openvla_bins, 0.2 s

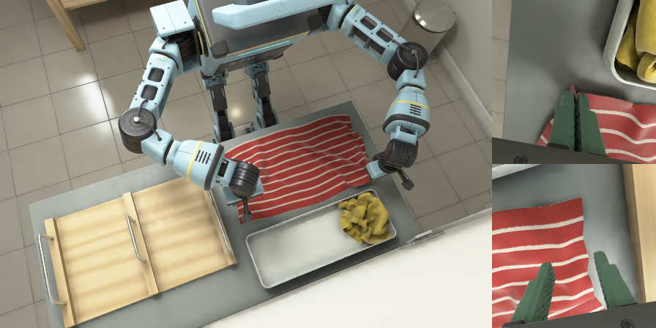R -12 112 1166, -4 35 94, -94 29 -15, 43. L 429 42 1250, -4 35 94, -93 32 -16, 3. Base. Camera 1205, 4 -35 -94

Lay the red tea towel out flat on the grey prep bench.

136 144 127 129 129 131 99 128 128 128 128 128 128 13 128 128 128
